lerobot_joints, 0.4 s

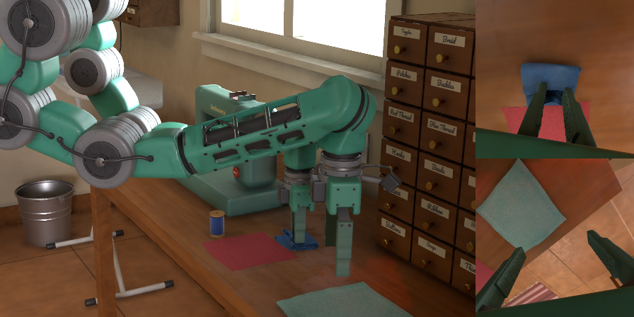R joints 9 -22 77 54 126 139 118, 456 -307 170, 0 0 -100, 0 -100 0, 104. L joints -16 -4 25 77 139 121 160, 442 110 12, 0 0 -100, 9 -100 0, 25. Torso joints 397. Base. Camera 266 -1377 659, 3 96 -29, 100 -3 0
{"right_j1.pos": 8.8, "right_j2.pos": -22.2, "right_j3.pos": 77.3, "right_j4.pos": 53.6, "right_j5.pos": 126.5, "right_j6.pos": 139.5, "right_j7.pos": 117.6, "right_grip.pos": 100, "left_j1.pos": -15.9, "left_j2.pos": -4.3, "left_j3.pos": 24.9, "left_j4.pos": 77.3, "left_j5.pos": 138.7, "left_j6.pos": 120.8, "left_j7.pos": 159.8, "left_grip.pos": 24, "t1.pos": 396.6, "forward.pos": 0.0, "left.pos": 0.0, "turn_left.pos": 0.0}

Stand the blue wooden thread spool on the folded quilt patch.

{"right_j1.pos": 8.8, "right_j2.pos": -22.1, "right_j3.pos": 77.2, "right_j4.pos": 53.5, "right_j5.pos": 126.5, "right_j6.pos": 139.4, "right_j7.pos": 117.7, "right_grip.pos": 100, "left_j1.pos": -17.5, "left_j2.pos": -11.2, "left_j3.pos": 28.4, "left_j4.pos": 84.5, "left_j5.pos": 135.1, "left_j6.pos": 126.9, "left_j7.pos": 157.7, "left_grip.pos": 24, "t1.pos": 396.6, "forward.pos": 0.0, "left.pos": 0.2, "turn_left.pos": 0.0}
